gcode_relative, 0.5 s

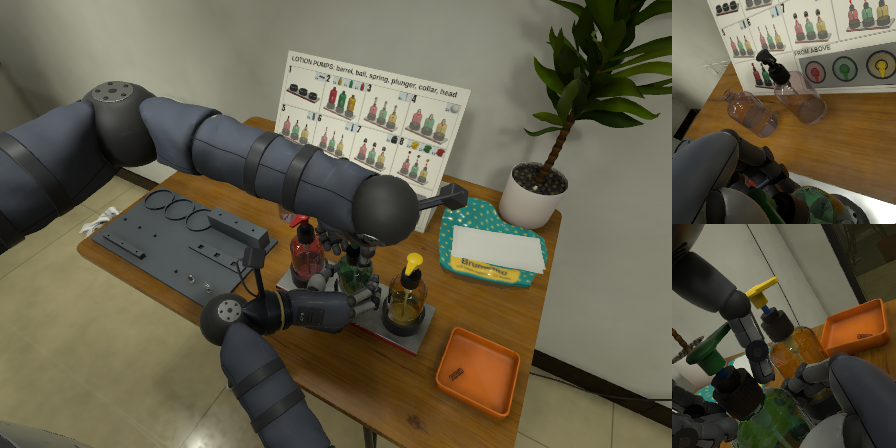R 494 -79 83, 93 -12 -35, -13 -99 0, 53, tips 14 13 124, 23 80 126, 6 81 125, -10 42 56, -22 41 51. L 498 -80 141, 0 0 -100, -76 -65 0, 30, tips 15 -24 124, 21 -69 126, 4 -68 125, -12 -62 121, -28 -64 109. Base. Camera 136 -197 604, 64 27 -72, 37 -93 -1

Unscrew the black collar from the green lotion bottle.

T1 G91 G1 X0.0 Y0.0 Z0.0 A0.0 B0.0 C0.0 S38.2
T2 G91 G1 X-0.4 Y-0.3 Z-0.7 A-0.3 B-0.1 C-55.3 S52.7
T2 M100 (thumb) -0.4 7.9 0.0
T2 M100 (index) 0.0 -8.0 -1.0
T2 M100 (middle) -0.1 -9.0 0.0
T2 M100 (ring) 0.0 -14.5 0.1
T2 M100 (little) 0.2 -12.8 0.2
